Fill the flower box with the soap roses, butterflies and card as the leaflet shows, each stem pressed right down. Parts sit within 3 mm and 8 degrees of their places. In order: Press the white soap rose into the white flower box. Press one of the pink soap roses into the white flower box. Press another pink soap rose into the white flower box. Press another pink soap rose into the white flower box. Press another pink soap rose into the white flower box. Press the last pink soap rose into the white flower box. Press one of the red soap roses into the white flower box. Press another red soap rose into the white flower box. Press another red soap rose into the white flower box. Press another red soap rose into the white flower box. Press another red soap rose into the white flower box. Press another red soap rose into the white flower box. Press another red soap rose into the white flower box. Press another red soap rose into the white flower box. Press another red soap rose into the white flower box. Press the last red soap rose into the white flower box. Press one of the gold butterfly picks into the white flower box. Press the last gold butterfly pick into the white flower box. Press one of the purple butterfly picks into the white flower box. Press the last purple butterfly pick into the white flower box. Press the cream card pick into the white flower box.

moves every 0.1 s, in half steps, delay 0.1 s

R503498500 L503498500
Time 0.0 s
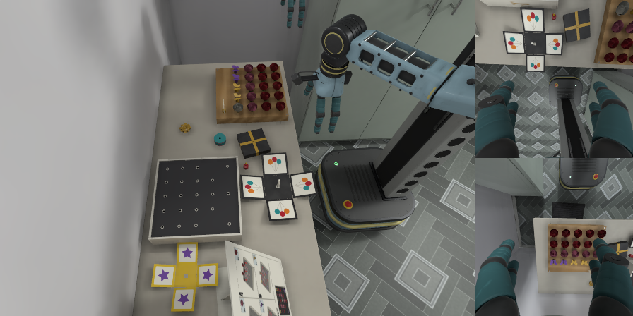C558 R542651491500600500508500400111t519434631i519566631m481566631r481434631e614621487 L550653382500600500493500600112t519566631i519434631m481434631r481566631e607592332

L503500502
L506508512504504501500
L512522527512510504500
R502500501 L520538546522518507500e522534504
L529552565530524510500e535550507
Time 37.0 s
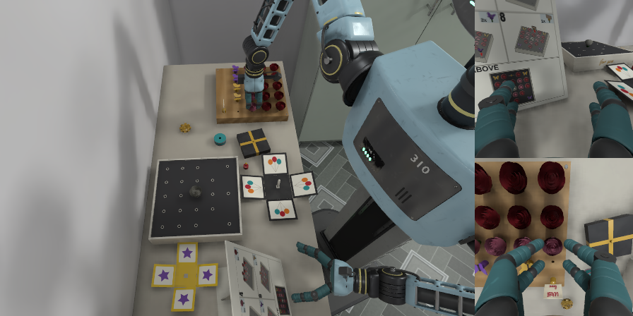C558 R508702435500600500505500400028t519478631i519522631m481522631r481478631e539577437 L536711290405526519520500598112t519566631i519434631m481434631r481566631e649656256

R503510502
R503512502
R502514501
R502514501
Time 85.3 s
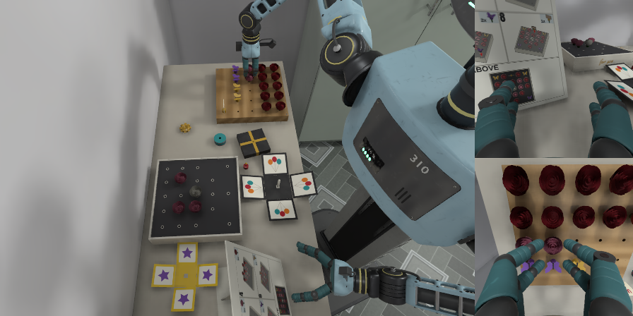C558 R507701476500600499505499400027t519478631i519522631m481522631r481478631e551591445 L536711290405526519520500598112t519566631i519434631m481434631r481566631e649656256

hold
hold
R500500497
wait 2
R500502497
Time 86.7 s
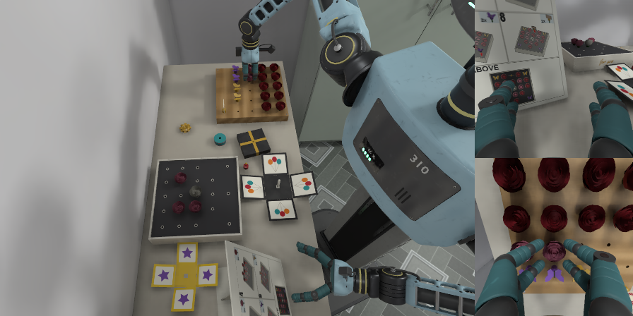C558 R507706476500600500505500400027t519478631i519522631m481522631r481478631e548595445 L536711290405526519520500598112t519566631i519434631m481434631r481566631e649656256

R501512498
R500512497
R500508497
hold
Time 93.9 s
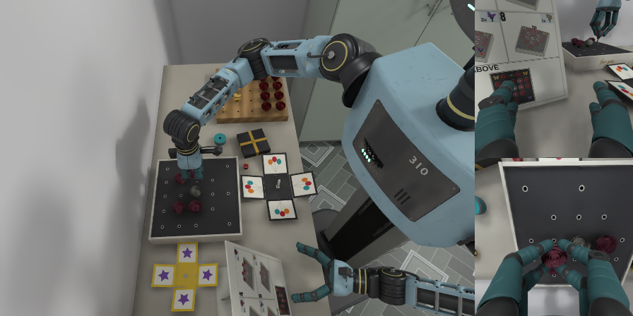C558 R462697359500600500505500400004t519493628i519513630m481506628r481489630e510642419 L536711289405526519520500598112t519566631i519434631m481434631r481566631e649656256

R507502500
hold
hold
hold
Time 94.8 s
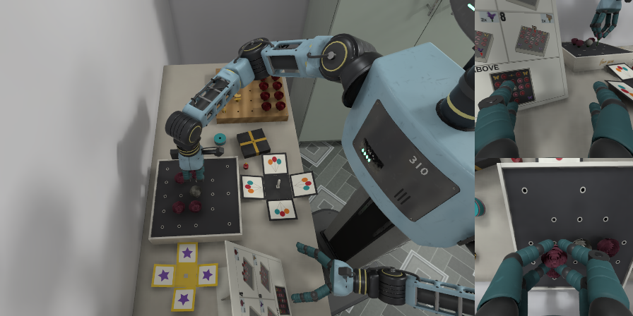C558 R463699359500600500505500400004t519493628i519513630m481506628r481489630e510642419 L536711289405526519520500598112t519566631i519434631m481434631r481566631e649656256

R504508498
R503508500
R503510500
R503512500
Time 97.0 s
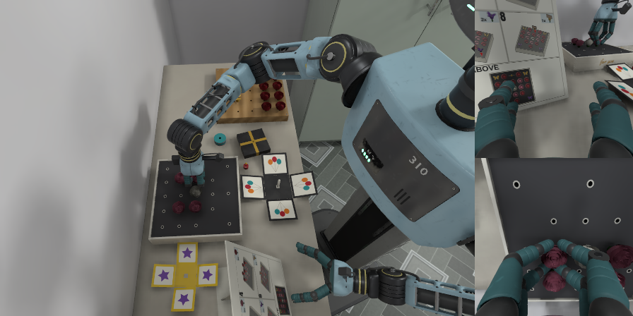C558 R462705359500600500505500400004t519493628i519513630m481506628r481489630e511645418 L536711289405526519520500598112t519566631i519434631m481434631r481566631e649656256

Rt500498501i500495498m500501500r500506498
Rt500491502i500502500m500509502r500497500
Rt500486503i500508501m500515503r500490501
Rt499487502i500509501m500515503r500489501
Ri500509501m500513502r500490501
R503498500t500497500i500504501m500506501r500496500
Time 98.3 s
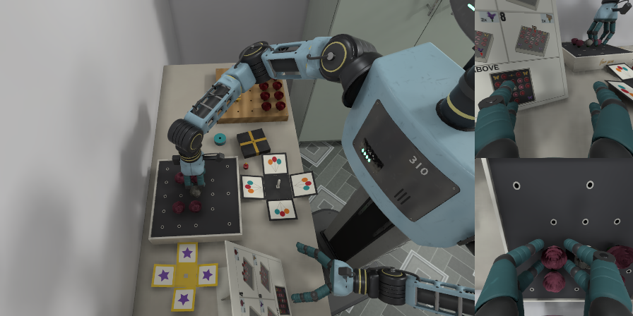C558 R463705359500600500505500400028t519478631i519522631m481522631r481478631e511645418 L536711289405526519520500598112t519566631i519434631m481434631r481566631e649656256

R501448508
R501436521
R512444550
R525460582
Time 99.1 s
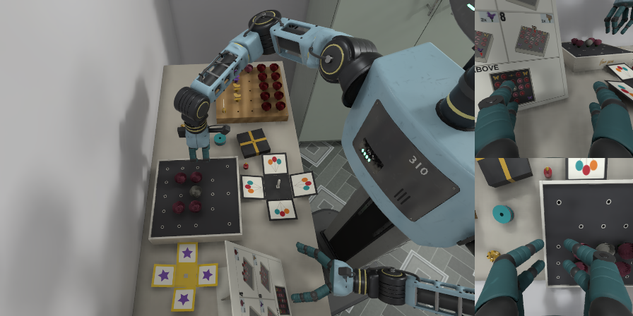C558 R468693377499600500505500400027t519478631i519522631m481522631r481478631e518627434 L536711290405526519520500598112t519566631i519434631m481434631r481566631e649656256

R540498616
R540498616
R545496620
R548496622
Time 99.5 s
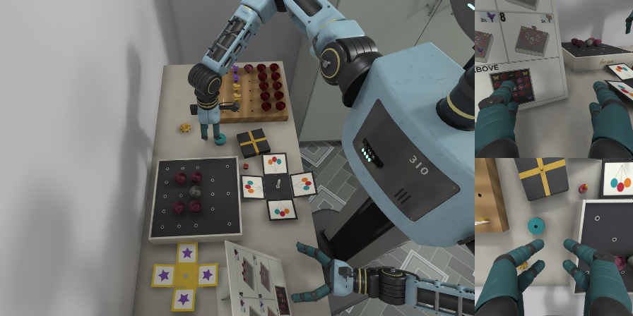C558 R475693400500600500505500400027t519478631i519522631m481522631r481478631e527594439 L536711289405526519520500598112t519566631i519434631m481434631r481566631e649656256

R546496621
R542496620
R539498620
R541500622
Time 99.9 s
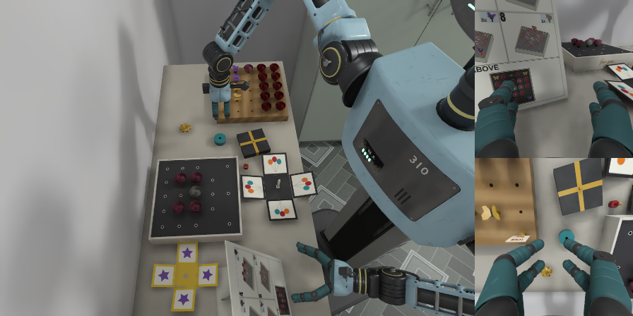C558 R483693421500600499505499400027t519478631i519522631m481522631r481478631e534582438 L536711290405526519520500598112t519566631i519434631m481434631r481566631e649656256

R544500624
R547498624
R548500625
R551502624
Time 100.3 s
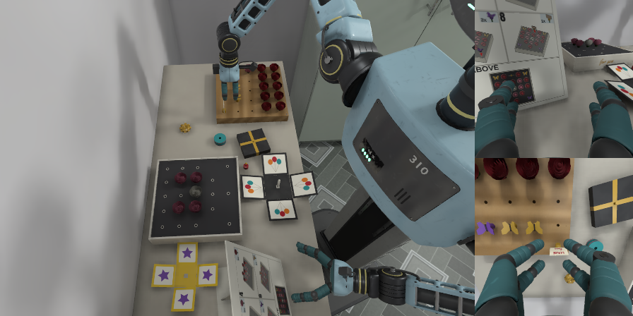C558 R489693441500600499505499400027t519478631i519522631m481522631r481478631e540581439 L536711290405526519520500598112t519566631i519434631m481434631r481566631e649656256

R551502622
R547500619
R541500617
R535504615
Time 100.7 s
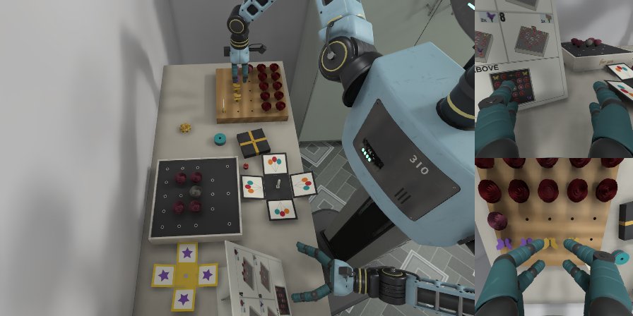C558 R498694463500600499505499400027t519478631i519522631m481522631r481478631e546583441 L536711290405526519520500598112t519566631i519434631m481434631r481566631e649656256

R534510607
R534518597
R529528575
R520536553
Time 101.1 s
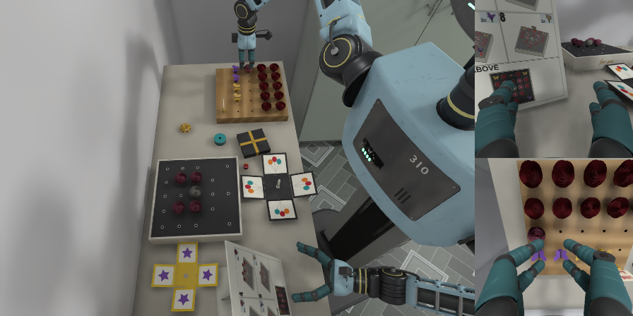C558 R504696484500600499505499400027t519478631i519522631m481522631r481478631e547593445 L536711290405526519520500598112t519566631i519434631m481434631r481566631e649656256

R511536528
R503530512
R499520502
hold
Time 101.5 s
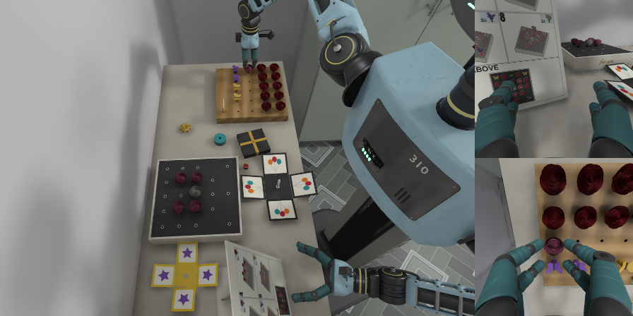C558 R506702489500600499505499400027t519478631i519522631m481522631r481478631e545598446 L536711290405526519520500598112t519566631i519434631m481434631r481566631e649656256

R500502497
R501498498500500500500
hold
hold
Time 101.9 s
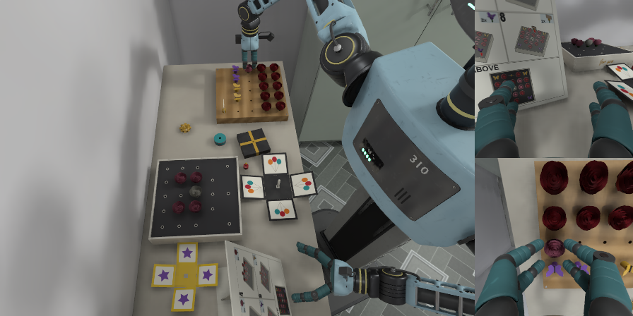C558 R506703489500600499505499400027t519478631i519522631m481522631r481478631e545598446 L536711290405526519520500598112t519566631i519434631m481434631r481566631e649656256

R500500497
R500502497
R501506496
R501510496
R500512497
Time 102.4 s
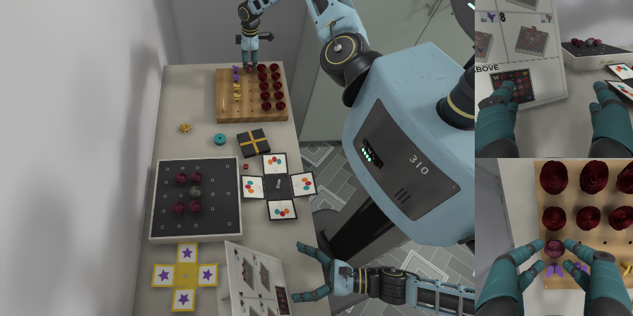C558 R506703489500600499505499400027t519478631i519522631m481522631r481478631e545599446 L536711290405526519520500598112t519566631i519434631m481434631r481566631e649656256

R500512497
R500512497
R500512497
R501512498
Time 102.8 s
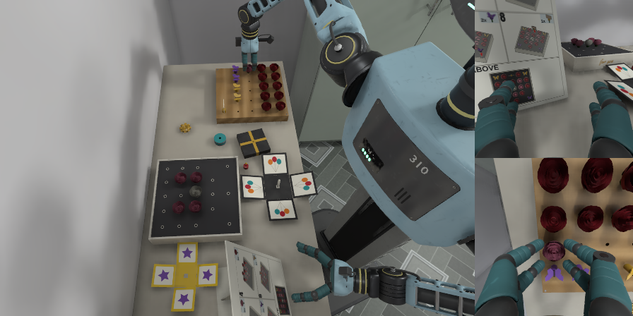C558 R506706489500600499505499400027t519478631i519522631m481522631r481478631e543601446 L536711290405526519520500598112t519566631i519434631m481434631r481566631e649656256

R501512498
R501512498
R501512498
hold
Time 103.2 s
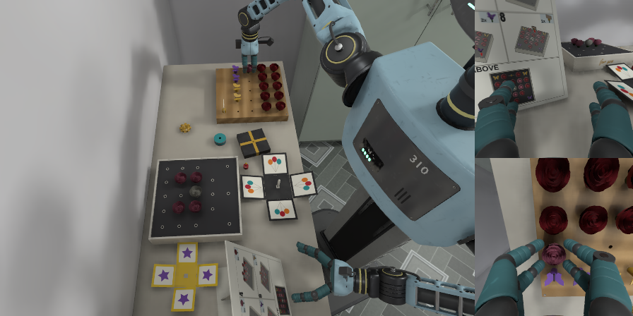C558 R506709489500600499505499400027t519478631i519522631m481522631r481478631e542602446 L536711290405526519520500598112t519566631i519434631m481434631r481566631e649656256

hold
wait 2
R500498497
Rt500505500i500495500m500495500r500505500
hold
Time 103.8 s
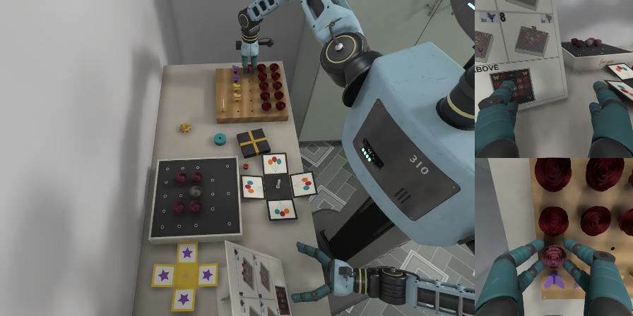C558 R506709489500600499505499400027t519479631i519522631m481522631r481478631e542603446 L536711290405526519520500598112t519566631i519434631m481434631r481566631e649656256

Rt500505500i500495500m500495500r500505500
Rt500505500i500495500m500495500r500505500
Rt500505500i500495500m500495500r500505500
Rt500505500i500495500m500495500r500505500
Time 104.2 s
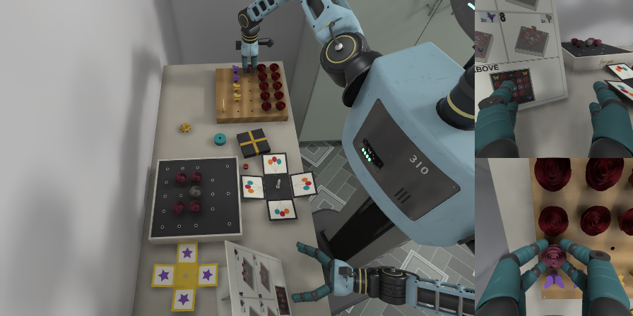C558 R506709489500600499505499400013t519486631i519516631m481516631r481484631e542602446 L536711290405526519520500598112t519566631i519434631m481434631r481566631e649656256

Rt500501499i500497499m500497499r500502499
Rt500504498i500493497m500493497r500506497
Rt500507497i500488495m500488495r500511496
Rt500508497i500488495m500487495r500512495
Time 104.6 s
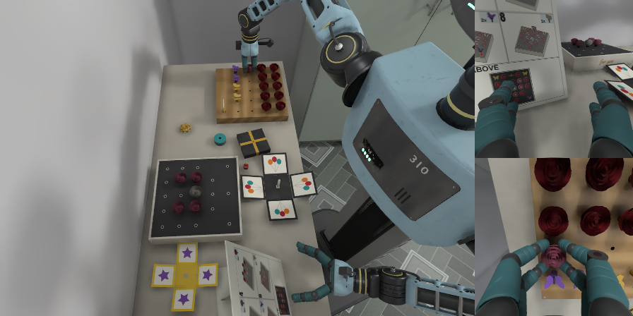C558 R506709489500600499505499400011t519486631i519514631m481514631r481486631e542602446 L536711290405526519520500598112t519566631i519434631m481434631r481566631e649656256

Rm500488495
Rm500490496r500510496
hold
Ri500491496r500508497
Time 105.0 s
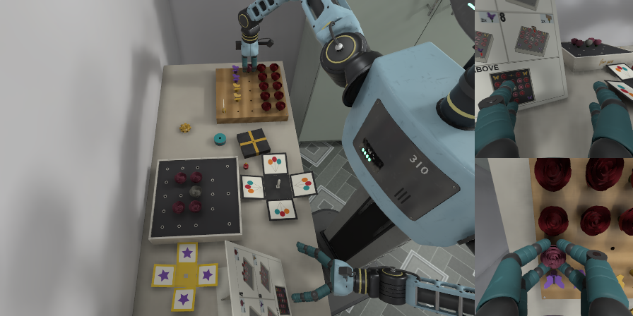C558 R506709489500600499505499400006t520488630i519510630m481512630r481490629e542603446 L536711290405526519520500598112t519566631i519434631m481434631r481566631e649656256

R501498496i500494497m500491496r500505498
Ri500497499r500502499
hold
hold
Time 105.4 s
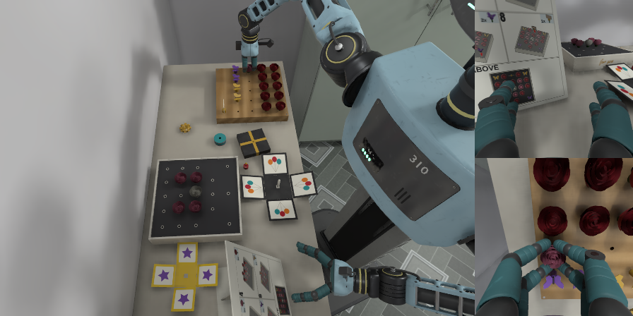C558 R506709489500600499505499400002t520488630i519507628m481512630r481492629e542602446 L536711290405526519520500598112t519566631i519434631m481434631r481566631e649656256

R498488499
R498476499
R500460500
R502448497
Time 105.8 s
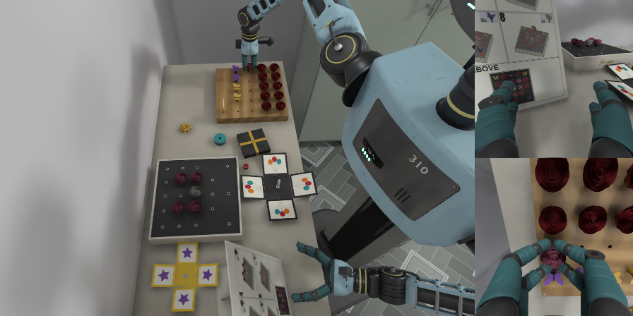C558 R506707489500600500505500400002t520488630i519507629m481512630r481492629e543601446 L536711290405526519520500598112t519566631i519434631m481434631r481566631e649656256

R503432492e522454494
R499420482
R490418454
R481426423
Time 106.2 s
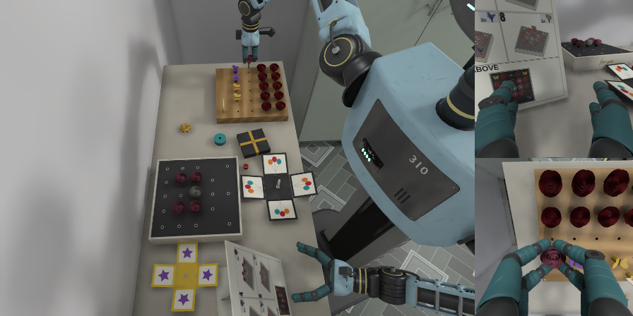C558 R506695487500600500505500400002t520488630i519507629m481511630r481492629e547594445 L536711290405526519520500598112t519566631i519434631m481434631r481566631e649656256

R476448396i501499499m501491496r501502499
R473470381
R470488371
R468496367e479458479
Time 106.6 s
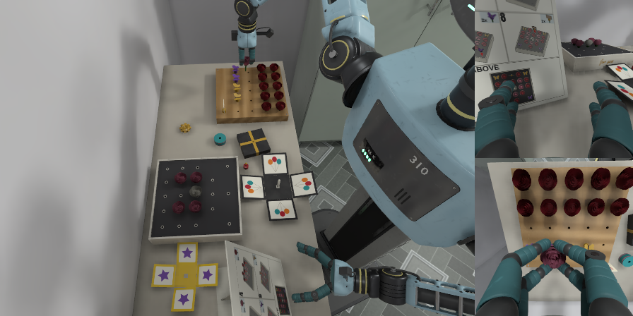C558 R502687470500600501505501400002t520489630i519508628m481511630r481492629e551581441 L536711290405526519520500598112t519566631i519434631m481434631r481566631e649656256

R469496366
R474494367
R476496366
R478496367t498506497i501499500m501490496r501502500
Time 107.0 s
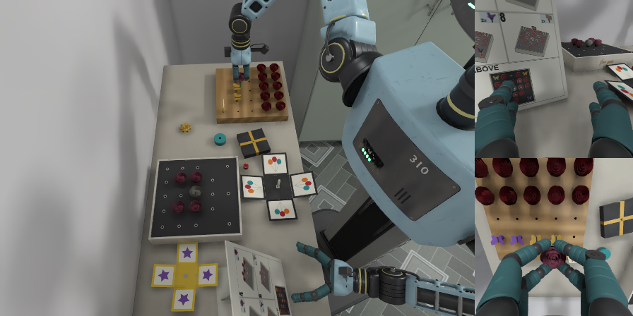C558 R497686445500600501505501400002t520489630i519508628m481511630r481492628e545573436 L536711290405526519520500598112t519566631i519434631m481434631r481566631e649656256

R477498369e457482477
R475500368
R472504368i501499500m501490496r501502499
R469506369i501499500m501490495r501502499
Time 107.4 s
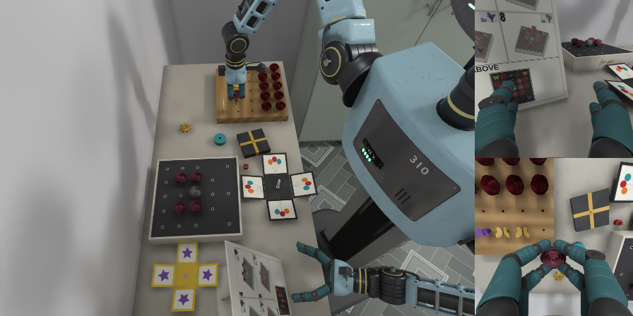C558 R493686425500600501505501400003t519489630i519508629m481512630r481492629e540570432 L536711290405526519520500598112t519566631i519434631m481434631r481566631e649656256

R468504370i501499500m501490495r501501499
R471500370i501499500m501490496r501501500
R471496370i501499500m501490496r501501500e441536495
R470496371i501499500m501490496r501501500
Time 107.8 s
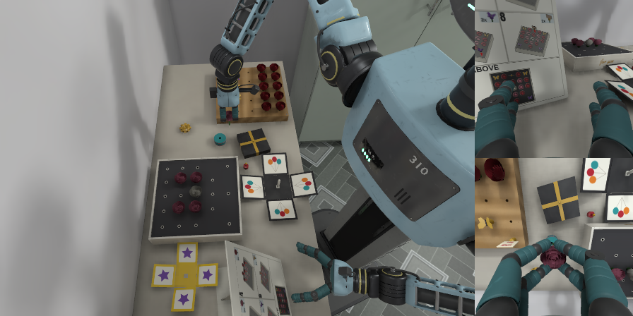C558 R488686402500600501505501400003t519489629i519508629m481512630r481492629e530573431 L536711290405526519520500598112t519566631i519434631m481434631r481566631e649656256

R469500369i501499500m501490496r501501500e431562495
R471504367i501499499m501490495r501501499e423568486
R470504371i501499499m501490495r501501499e416550461
R470504374i501499499m501490495r501501499
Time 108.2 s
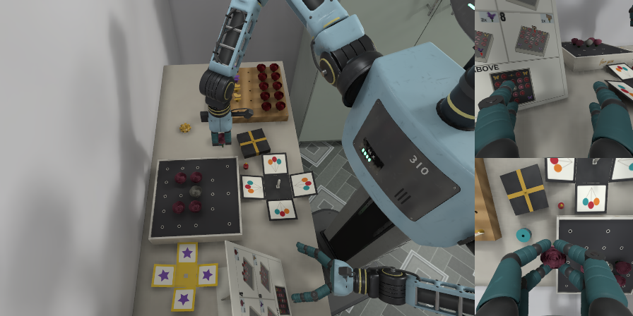C558 R482686377500600501505501400002t519489629i519508629m481512629r481492629e513584427 L536711290405526519520500598112t519566631i519434631m481434631r481566631e649656256

R471508377497500500500i502499500m501490496r501501500
R472512375t499506497i502499500m501490496r502501500
R477518389i502499500m501490496r502501500
R483524407i502499500m502490496r502502500
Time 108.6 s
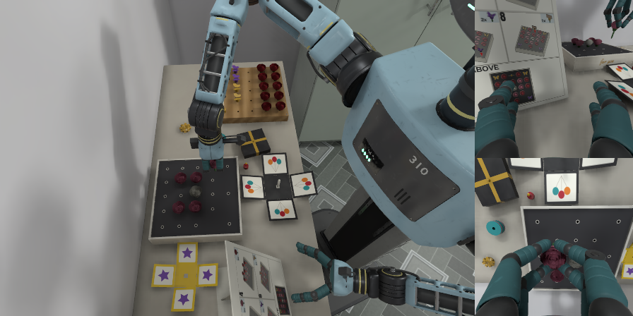C558 R476688356501600501505501400002t519489629i519508629m481512629r481492629e499584409 L536711289405526519520500598112t519566631i519434631m481434631r481566631e649656256

R492534438i502499500m502490496r502502500
R495540464i502499500m502489496r502502500
R501538483i502499500m502489496r502501499
R502528494i502499499m502489495r502501499
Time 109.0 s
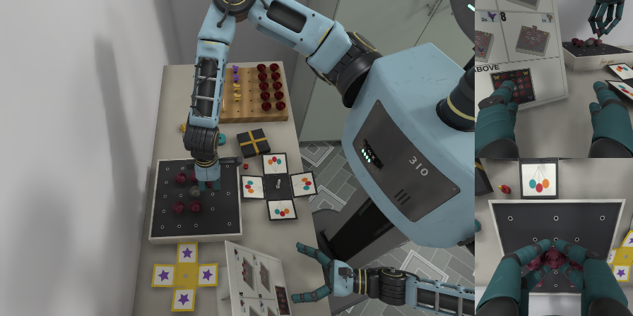C558 R475694348501600501505501400002t519489629i519508629m481512630r481492629e494586401 L536711289405526519520500598112t519566631i519434631m481434631r481566631e649656256

Rt499506498i502499499m502489495r502501499
R503506500i502499499m502489495r502502499
Ri502499500m502489495r502502499
Ri502499500m502489495r502502499
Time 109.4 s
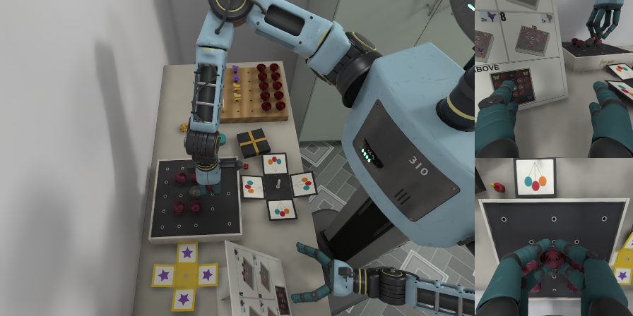C558 R476697347500600500505500400002t519489629i519508629m481511630r481492629e493588399 L536711289405526519520500598112t519566631i519434631m481434631r481566631e649656256

R502498501i502499500m502489496r502502500
Ri502499500m502489496r502502500
R501500498i502499500m502489496r502502500
R501504496i502499500m502489495r502502499
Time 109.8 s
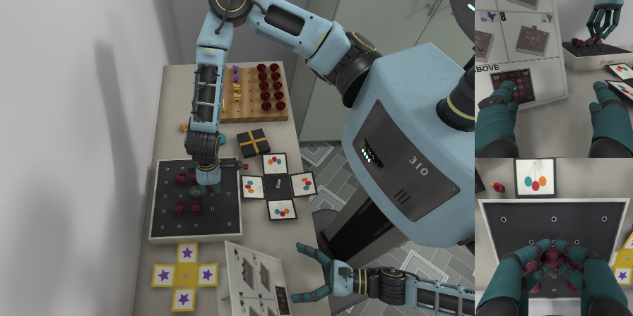C558 R475697347500600500505500400002t519489629i519508629m481511630r481492629e493588399 L536711289405526519520500598112t519566631i519434631m481434631r481566631e649656256

R501506496i502499500m502489495r502502499
R502508497i502499500m502489495r502502499
R503506500i502499499m502489495r502502499
R503506500i502499499m502489495r502502499
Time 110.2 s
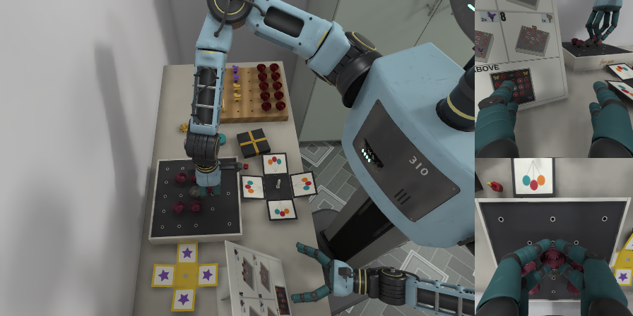C558 R475698347500600500505500400002t519489629i519508629m481511630r481492629e492589398 L536711289405526519520500598112t519566631i519434631m481434631r481566631e649656256

R502508501i502499499m502489495r502502499
R502510501i502499500m502489495r502502499
R502512501i502499500m502489495r502502499
R502512501i502498500m502489495r502501500
